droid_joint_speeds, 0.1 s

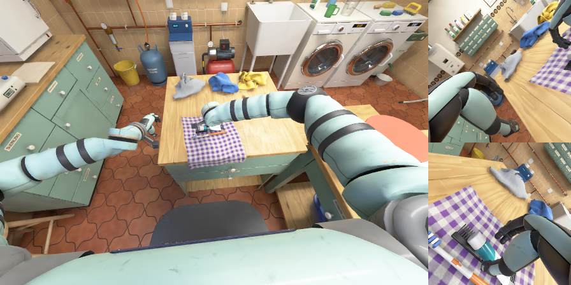R joints 79 26 -96 77 58 -62 104, 555 -21 857, -1 0 -100, 100 9 -1, 43, tips 13 11 105, 18 66 105, 3 67 106. L joints 42 62 -61 119 25 -64 94, 500 197 932, 33 -6 -94, -93 16 -34, 50, tips 13 -8 104, 18 -71 105, 3 -70 105. Torso joints 308. Base. Head -6 54. Camera 98 -6 1423, 53 -6 -85, -10 -100 1

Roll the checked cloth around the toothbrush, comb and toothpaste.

[0.05, 0.06, 0.03, 0.08, 0.08, -0.05, -0.02, 0.48, 0.000, -0.010, 0.000, 0.000, 0.000, 0.000, 0.000, 0.000, 0.000, -0.02, -0.02, -0.01, -0.03, -0.04, 0.02, 0.00, 0.37, 0.000, 0.000, 0.000, 0.000, 0.000, 0.000, 0.000, 0.000, 0.000, 0.012, 0.000, 0.000, 0.00, 0.00, 0.00]
